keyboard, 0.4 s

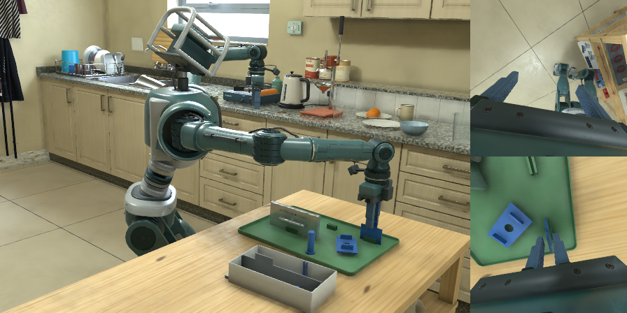R 399 535 1307, 0 100 0, 67 0 74, 18. L 94 329 2051, 0 100 0, 6 0 -100, 110. Base. Camera 599, 1 26 97, 100 -3 0

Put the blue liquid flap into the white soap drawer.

R> f4
